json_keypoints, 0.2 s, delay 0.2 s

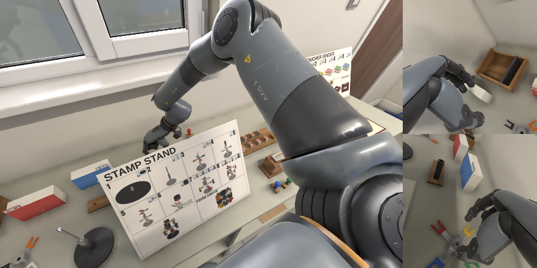R 575 -92 75, -11 7 -99, 46 89 1, 29, tips 17 15 124, 26 78 125, 6 44 75, -13 40 67. L 468 425 275, 0 -1 -100, -50 -86 0, 47, tips 17 -15 123, 26 -78 125, 6 -79 125, -13 -40 67. Base. Camera 120 -40 623, 61 -35 -72, -49 -87 0
{"right": {"points": [588.9, -99.8, 194.2, 563.9, -113.7, 75.1, 586.5, -70.2, 75.4], "thumb": [16.6, 15.1, 123.7], "index": [26.3, 77.6, 125.0], "middle": [5.6, 43.8, 74.8], "ring": [-13.1, 40.0, 66.9]}, "left": {"points": [467.8, 425.7, 395.5, 451.2, 396.0, 275.6, 485.0, 453.9, 275.4], "thumb": [17.2, -14.8, 123.2], "index": [26.4, -78.1, 124.7], "middle": [5.6, -78.7, 124.8], "ring": [-13.1, -40.2, 66.5]}, "base": [0.0, 0.0, 0.000]}

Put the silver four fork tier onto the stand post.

{"right": {"points": [581.9, -98.4, 195.9, 568.3, -118.2, 75.8, 581.3, -71.3, 76.5], "thumb": [16.8, 15.4, 123.7], "index": [26.6, 77.8, 124.9], "middle": [5.6, 43.8, 74.9], "ring": [-13.5, 40.0, 67.0]}, "left": {"points": [467.6, 425.7, 395.5, 450.9, 395.9, 275.6, 484.8, 454.1, 275.3], "thumb": [17.3, -14.8, 123.2], "index": [26.1, -78.8, 124.6], "middle": [5.6, -78.6, 124.9], "ring": [-13.3, -40.2, 66.7]}}
